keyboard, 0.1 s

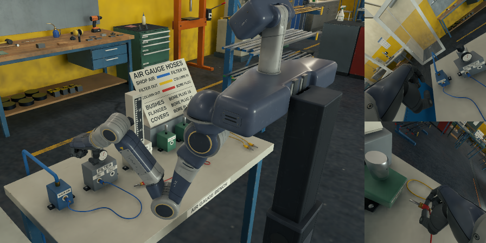R 207 816 1581, -15 99 -4, 70 14 70, 0, tips 18 35 106, 19 57 107, 6 45 63, -10 43 56, -22 42 51. L -314 577 899, -22 97 13, 82 26 -51, 12, tips 17 -28 107, 18 -66 108, 7 -44 74, -10 -40 66, -21 -39 59. Base. Camera 850, 1 43 90, 100 -1 0

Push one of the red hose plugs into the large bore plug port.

R> a5 w4 x1 L> x1
